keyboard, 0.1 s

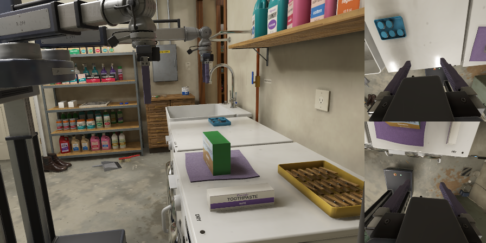R -101 82 706, 0 100 0, 12 0 -99, 80. L 121 82 1346, 0 100 0, 9 0 -100, 80. Camera 1216, -1 22 98, 100 5 0

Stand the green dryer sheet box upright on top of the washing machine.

L> a1 s23 e4
